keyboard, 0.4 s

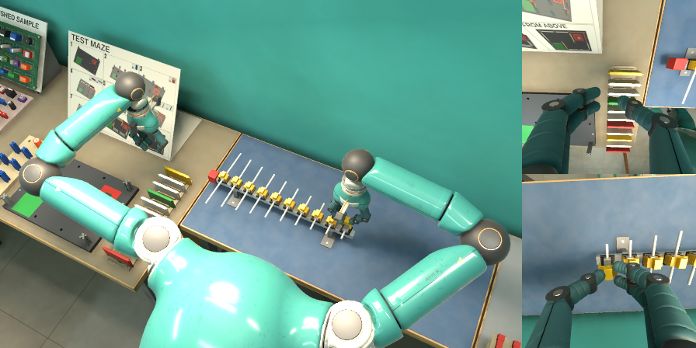R 162 1138 648, -1 100 0, -89 -1 46, 10, tips 0 -14 145, 12 14 147, -12 14 146. L -365 1094 871, 0 100 0, 88 0 -48, 24, tips 0 21 146, 12 -20 147, -12 -20 147. Base. Camera 1262, -4 82 57, 100 5 0

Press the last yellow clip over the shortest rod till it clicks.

R> a1 f16 s2 e2 x10 L> x1
